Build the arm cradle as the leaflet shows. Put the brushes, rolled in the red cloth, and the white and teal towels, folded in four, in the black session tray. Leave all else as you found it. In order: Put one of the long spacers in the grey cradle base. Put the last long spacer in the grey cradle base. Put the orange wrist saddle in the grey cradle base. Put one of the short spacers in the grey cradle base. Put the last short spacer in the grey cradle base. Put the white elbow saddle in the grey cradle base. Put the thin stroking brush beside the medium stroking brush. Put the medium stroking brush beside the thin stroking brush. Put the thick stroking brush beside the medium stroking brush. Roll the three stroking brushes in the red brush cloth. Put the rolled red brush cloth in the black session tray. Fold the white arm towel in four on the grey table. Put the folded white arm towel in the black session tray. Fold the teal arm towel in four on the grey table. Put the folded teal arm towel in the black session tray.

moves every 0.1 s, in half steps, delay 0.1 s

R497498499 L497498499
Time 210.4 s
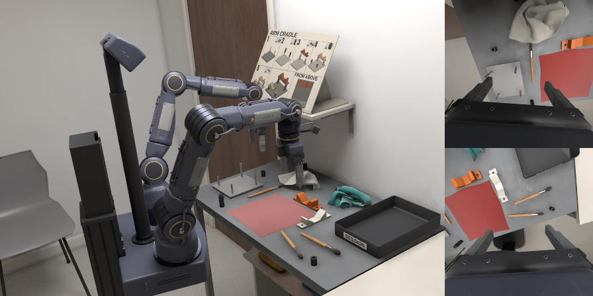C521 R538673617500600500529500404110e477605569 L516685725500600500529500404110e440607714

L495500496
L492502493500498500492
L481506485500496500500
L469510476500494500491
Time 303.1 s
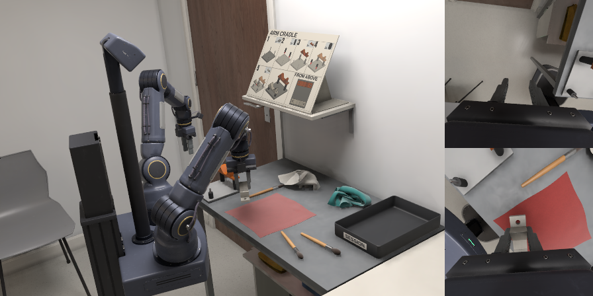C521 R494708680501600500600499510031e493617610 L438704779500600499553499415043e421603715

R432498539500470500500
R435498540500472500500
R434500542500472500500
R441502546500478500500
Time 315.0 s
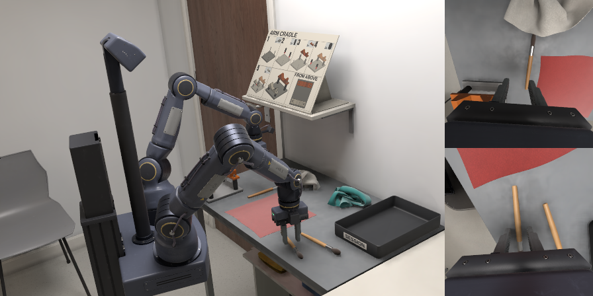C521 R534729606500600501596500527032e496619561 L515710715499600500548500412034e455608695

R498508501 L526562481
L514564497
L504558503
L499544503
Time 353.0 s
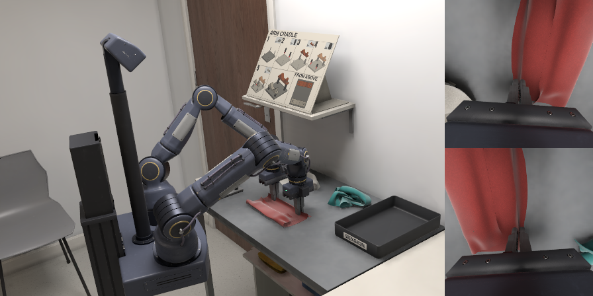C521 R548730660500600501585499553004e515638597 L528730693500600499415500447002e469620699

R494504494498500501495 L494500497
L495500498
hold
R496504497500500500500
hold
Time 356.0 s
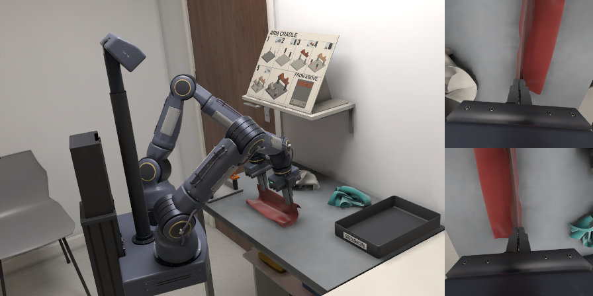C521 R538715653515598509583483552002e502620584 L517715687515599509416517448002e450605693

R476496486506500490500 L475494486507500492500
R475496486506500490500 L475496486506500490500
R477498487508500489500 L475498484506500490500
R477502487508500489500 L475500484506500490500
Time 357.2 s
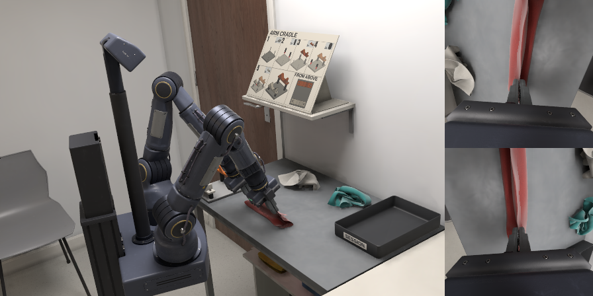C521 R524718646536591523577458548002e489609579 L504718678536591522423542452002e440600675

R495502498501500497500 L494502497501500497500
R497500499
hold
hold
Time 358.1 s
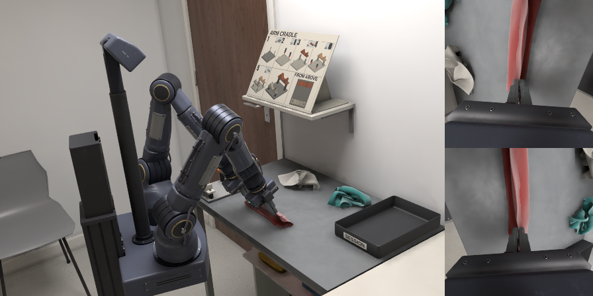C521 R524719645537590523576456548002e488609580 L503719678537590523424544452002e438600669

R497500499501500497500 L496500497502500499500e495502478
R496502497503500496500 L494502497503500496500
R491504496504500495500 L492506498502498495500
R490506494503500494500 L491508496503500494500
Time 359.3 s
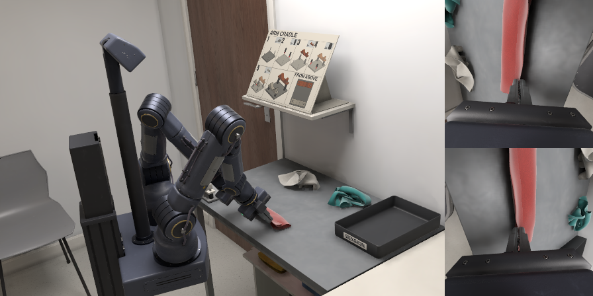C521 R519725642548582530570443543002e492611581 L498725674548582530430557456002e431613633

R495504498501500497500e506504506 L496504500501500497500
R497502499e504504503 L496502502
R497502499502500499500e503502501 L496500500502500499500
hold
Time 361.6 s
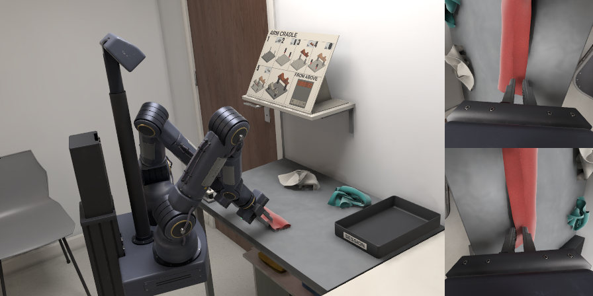C521 R518726641550581532568441543014e493612582 L497726674550581531431559457014e430615630

hold
hold
hold
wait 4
R497496499498500501500 L496496500498500501500
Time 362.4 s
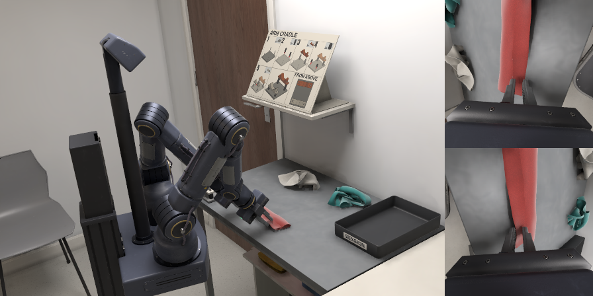C521 R518726641550581532568441543014e493612582 L497726674550581531431559457014e430615629

R494494497 L493494499497500504500
R493490495497500504500 L490490499497500506500
R491488496495500507500 L490482499495500507500
R489484497491500509500 L490478499492500511500
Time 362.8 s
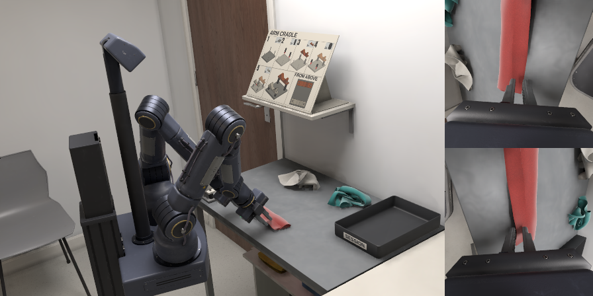C521 R517724640547583530570444544014e489609581 L496724673546584529429555456014e430608639

R488480499491500512505 L491476500491500516503
R496478505491500514500 L497478506489500517500
R499478507491500516510 L501478511487500518505
R501480511491500516500 L504478512487500518500
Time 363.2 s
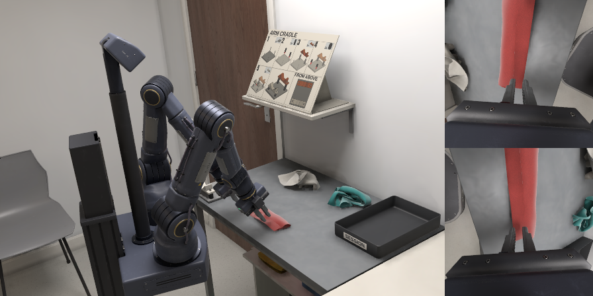C521 R516720641538589524576455547014e482605581 L495719675535591522423541452019e433599668

R501480511491500516515 L506478511489500517500
R500482509489500517500 L506480511490500519500
R503484510489500517506 L504478512490500519504
R503488514491500516500 L500480516490500515500
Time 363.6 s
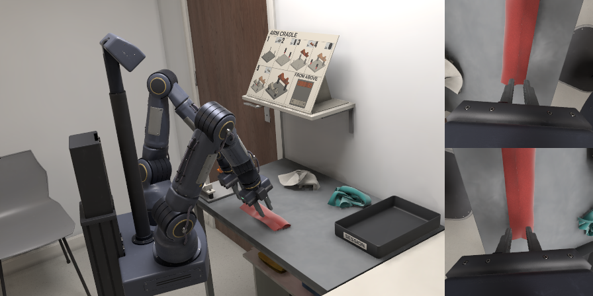C521 R517716643527595516581469550035e485607579 L497714677521597514418525449023e435599685

R501488518491500514510 L498482522491500512500
R499492523491498514500 L497482529492500511500
R497494529493500513510 L499484532494500510504
R497498529492500511500 L498486535496500509500
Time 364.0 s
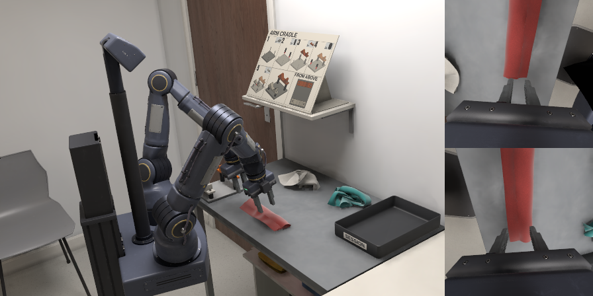C521 R517714649516598511583481552055e490610582 L497710683513599508416515448027e433599693

R497500529492500511509 L498484535495500507500
R497502529492500511500 L498484535495500507500
R496500530494500510509 L498484535496500509504
R497500529494500510500 L500484534496500509500
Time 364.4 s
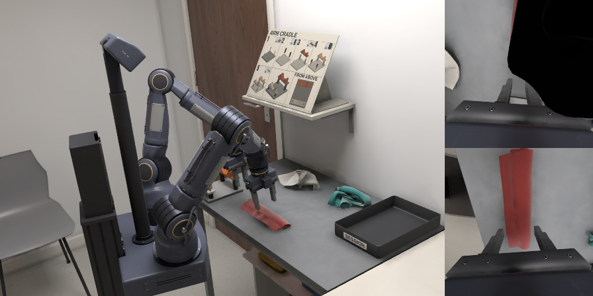C521 R517714655508600505584491553073e495614589 L497707691506600504415507447031e432600698

R498498526494500510505 L499486532495500507500
R497498524495500507500 L499488528497498506500
R497500520497500506500 L498488522498500505500
R499500512497500504500 L497492511497500504500
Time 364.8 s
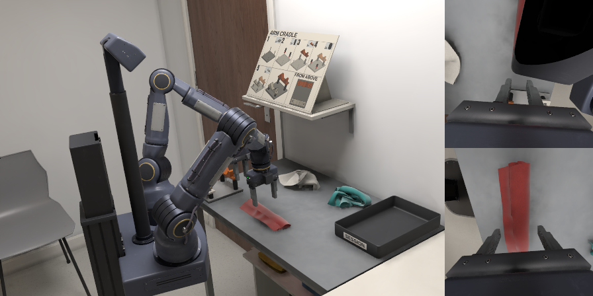C521 R517714661501600501585499553078e498617594 L497704697501600501415501447031e432600700

R499498507 L498496505499500503504
R499498503 L497498504
R498500501500500500504 L498498501500500500500
hold
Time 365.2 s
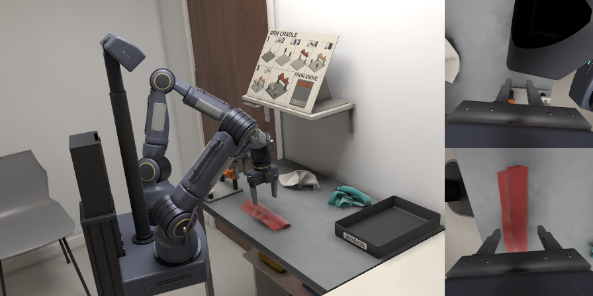C521 R517714662501600500585499553078e499618595 L497704698500600500415500447035e432600701

L499500498500500500497
R499498498
R499498498500500500497
hold
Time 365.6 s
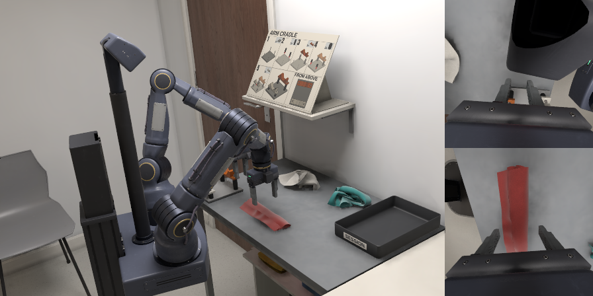C521 R517714662500600500585500553082e499618595 L497704698500600500415500447032e432600701

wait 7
L499498498
hold
hold
R500500500500500500504 L499498498
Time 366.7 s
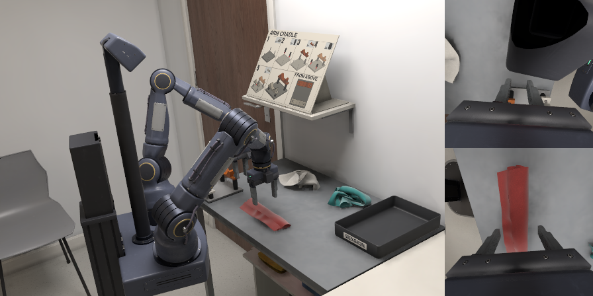C521 R517714662500600500585500553079e499618595 L497704698500600500415500447032e432600701

R500502500500500500505
R503504501
R506506503500502500511
R510510506
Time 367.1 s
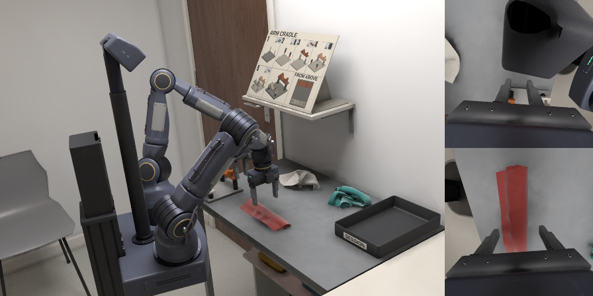C521 R518715662500600500585500553090e500619596 L497704698500600500415500447032e432600701

R511512508502502499507
R511516508502502499500
R511518508500502500507
R512518509500504500500
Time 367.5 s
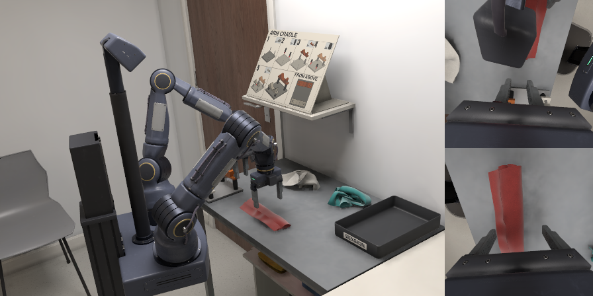C521 R521719664500600500586500551104e502621599 L497704698500600500415500447032e432600701

R510516510500504500506
R509516509
R509518509
R506518503
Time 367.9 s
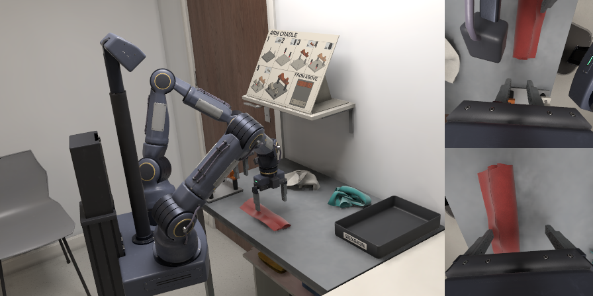C521 R523723667500600500587500550110e504625602 L497704698500600500415500447032e432600701

R504520498
R501520497
R498518501
R497516499
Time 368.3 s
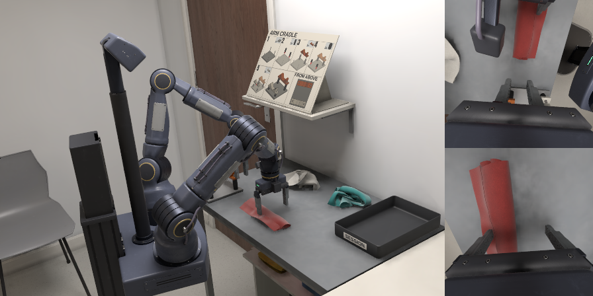C521 R524728667500600500587500550110e506627603 L497704698500600500415500447032e432600701

R499514498
R499510498
R497506499
hold
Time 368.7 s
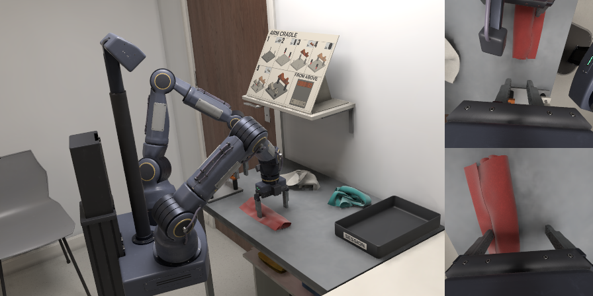C521 R524730667500600500587500550110e506628604 L497704698500600500415500447032e432600701

R496500497
R494500497
R493498495
R490498494
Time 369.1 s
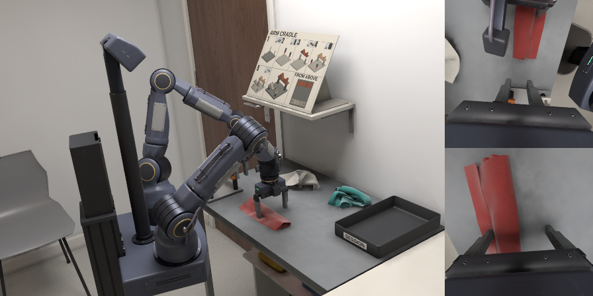C521 R523730666500600500587500550110e506627604 L497704698500600500415500447032e432600701

R489498492
R487498493
R486498491
R486498491
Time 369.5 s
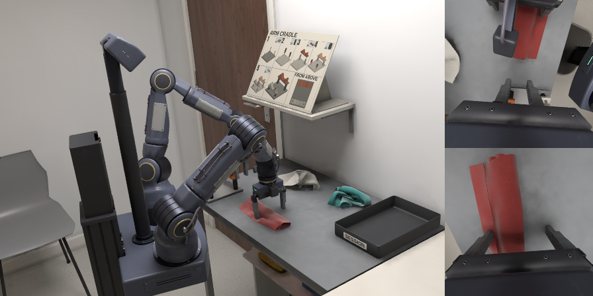C521 R520730665500600500587500550110e505626603 L497704698500600500415500447032e432600701

R485498490
R486498491
R487500493
R487500493
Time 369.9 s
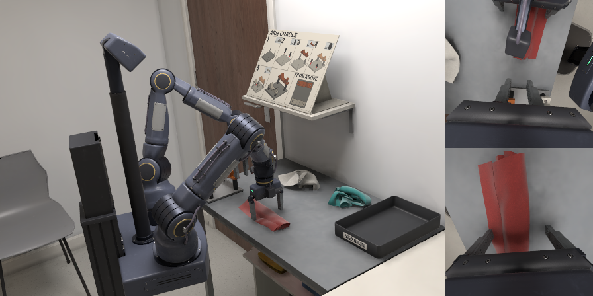C521 R517730663500600500587500550110e504624602 L497704698500600500415500447032e432600701

R487498493
R486498491
R488500491
R492500493
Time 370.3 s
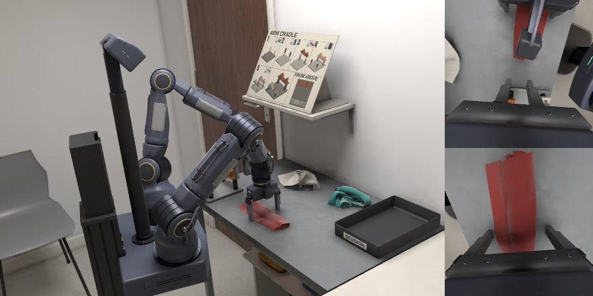C521 R515730662500600500587500550110e503623601 L497704698500600500415500447032e432600701

R492500493500502500500
hold
R496500497
hold
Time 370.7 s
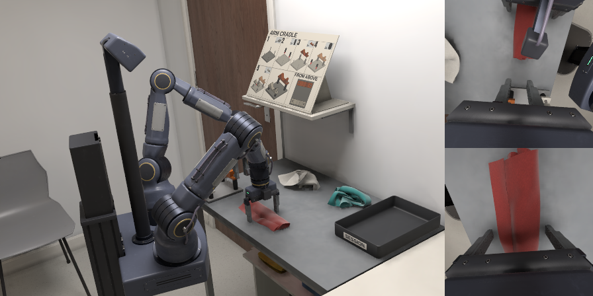C521 R514730661500600500587500549110e502622601 L497704698500600500415500447032e432600701

R497500499
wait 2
R499496498
R499494498
R500488500
R501484502500500500495
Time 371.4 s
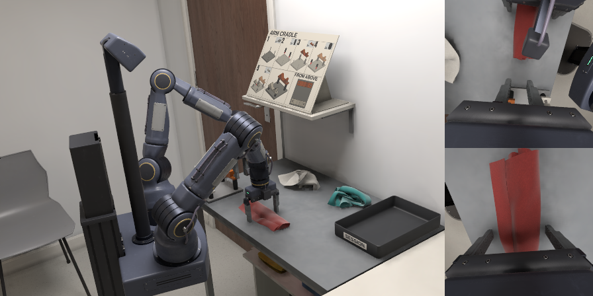C521 R514730661500600500587500549110e502622600 L497704698500600500415500447032e432600701

R504478503
R506476503500500500479
R507478505
R507486508500500500474
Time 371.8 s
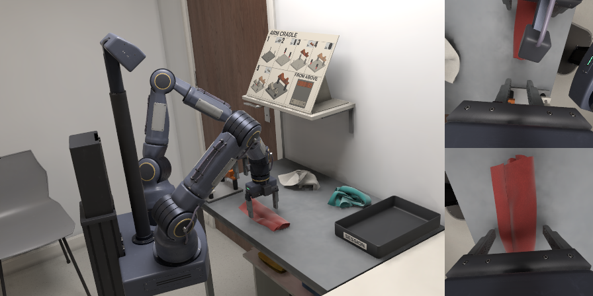C521 R515725662500600500587500549089e501621599 L497704698500600500415500447032e432600701

R508492511
R510498510500500500479
R509500509
R506498506500500500495
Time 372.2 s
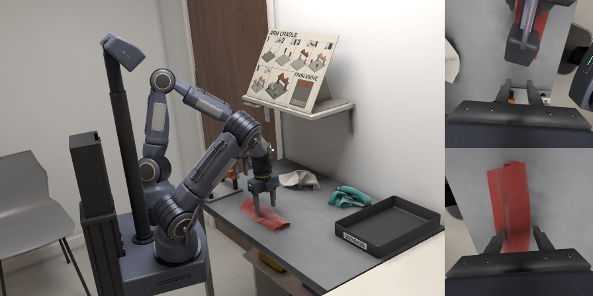C521 R517724664500600500587500549054e502622601 L497704698500600500415500447032e432600701

R502498504
R501498502
hold
R500498500
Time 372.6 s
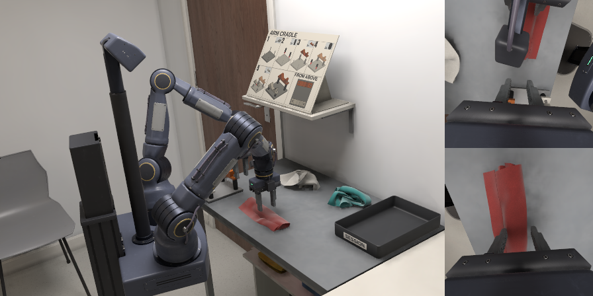C521 R518724665500600500587500549049e502622601 L497704698500600500415500447032e432600701

R500500500
R499502498
R497504499
R497506499502500499504
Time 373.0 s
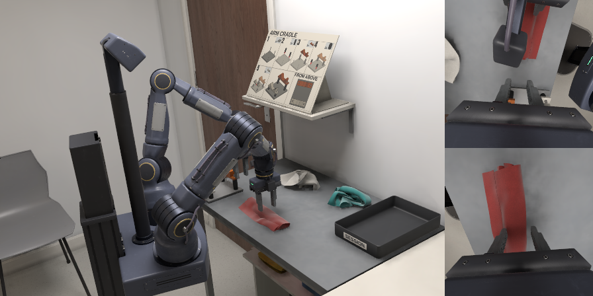C521 R518724665500600500587500549049e503623601 L497704698500600500415500447032e432600701

R496508497
R498510496
R498512496
R498512496499500498503
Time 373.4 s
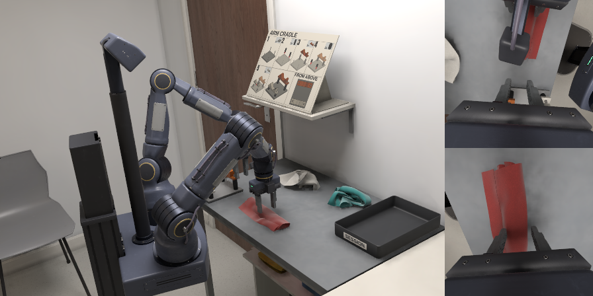C521 R518727665500600501587500549053e503623602 L497704698500600500415500447032e432600701

R496510497
R496512497500500500500
R499516498
R499514498
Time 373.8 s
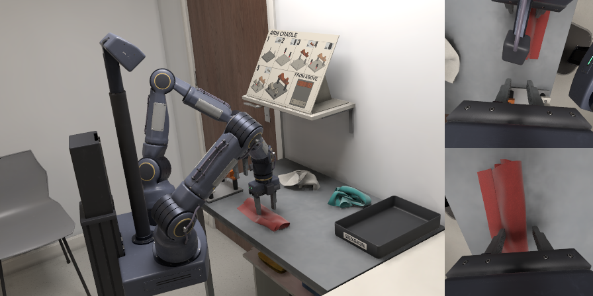C521 R518728664500600500587500549056e504624603 L497704698500600500415500447032e433600700

hold
R497500499500500500505
hold
hold
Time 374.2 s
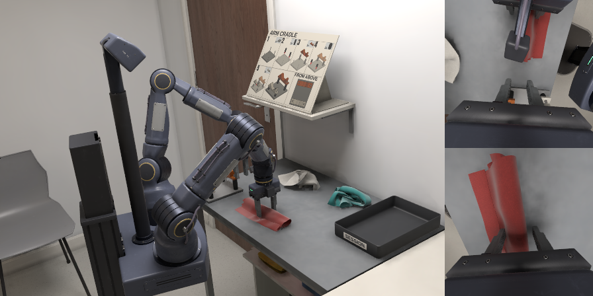C521 R517730664500600500587500549056e504624603 L497704698500600500415500447032e432600701

hold
R499500498502500499497
hold
hold
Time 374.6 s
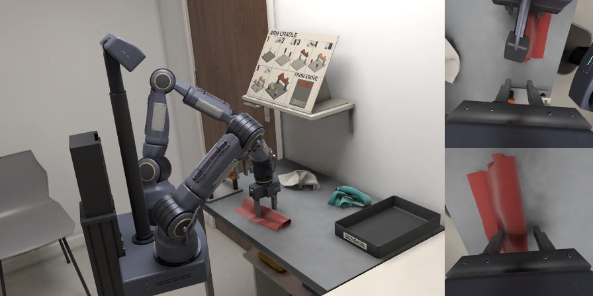C521 R518730664500600501587500549061e504624603 L497704698500600500415500447032e432600701

hold
hold
R500500500500500500495
hold
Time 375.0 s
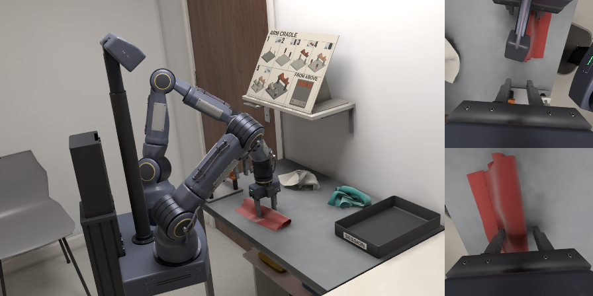C521 R518730664500600501587500549053e504624603 L497704698500600500415500447032e432600701

R497500499500500500495
hold
R499498498499500498495
hold
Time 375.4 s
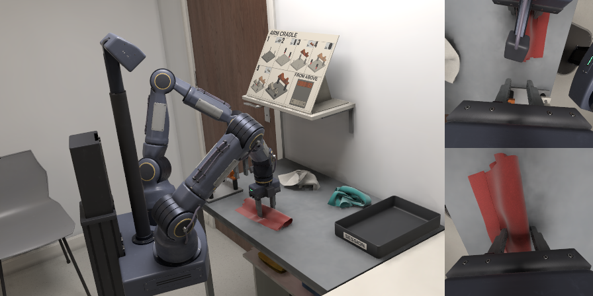C521 R517730664500600500587500549044e504624603 L497704698500600500415500447032e432600701

R500500500500500500495
hold
R499502498502500499495
hold
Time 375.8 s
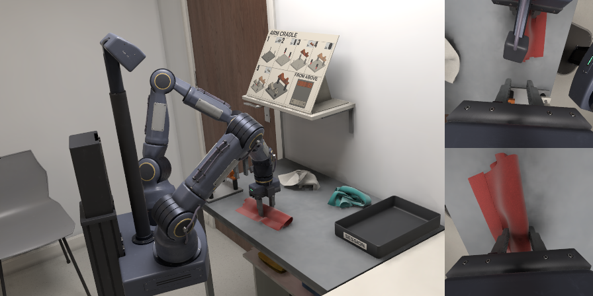C521 R518730664500600500587500549035e504624603 L497704698500600500415500447032e432600701

R497500499500500500495
hold
R498498501500500500495
hold
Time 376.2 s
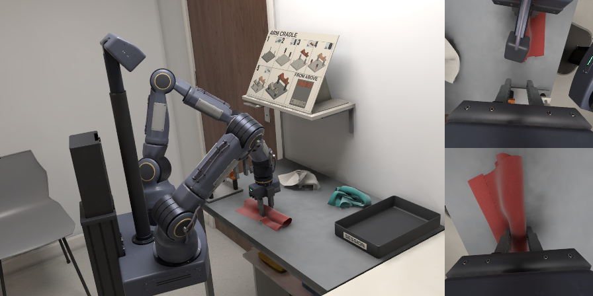C521 R517730665500600500587500549029e504624603 L497704698500600500415500447032e432600701

R499500498500500500495
hold
hold
hold
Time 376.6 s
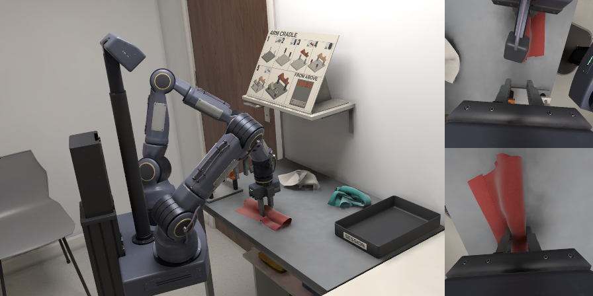C521 R518730665500600500587500549028e504624603 L497704698500600500415500447032e432600701

R499498498500500500495
hold
R499500498500500500504
hold
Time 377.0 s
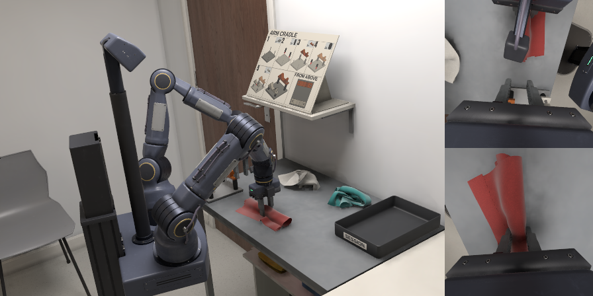C521 R518730664500600500587500549027e504624603 L497704698500600500415500447032e432600701

hold
hold
hold
hold
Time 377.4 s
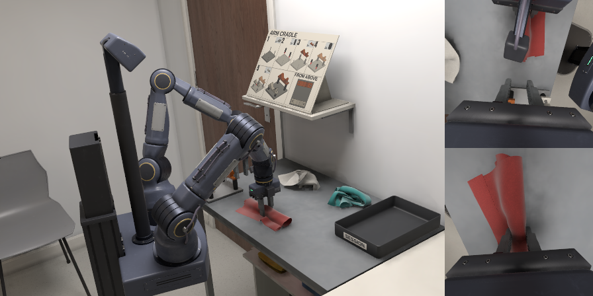C521 R518730664500600500587500549027e504624603 L497704698500600500415500447032e432600701

hold
hold
hold
hold
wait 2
